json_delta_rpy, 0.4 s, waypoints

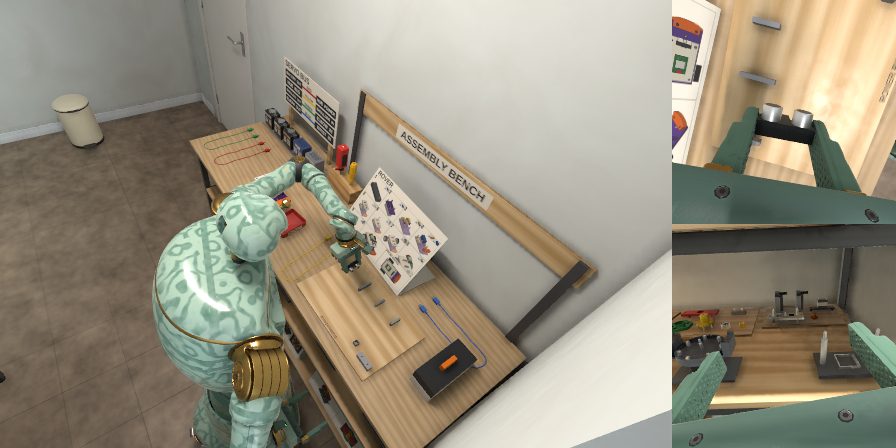R 207 -218 733, 96 26 -7, 27 -94 19, 110. L 423 110 1023, 20 -15 -97, -94 -30 -15, 45. Base. Camera 53 -538 2033, 28 62 -74, 95 -31 9

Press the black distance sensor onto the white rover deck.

{"right": {"position": {"x": 0.0, "y": 0.1, "z": 0.0}}, "left": {"position": {"x": -12.2, "y": 149.8, "z": 8.0}, "rotation": {"roll": 7.8, "pitch": -3.2, "yaw": 1.5}, "grip": 0.31}}
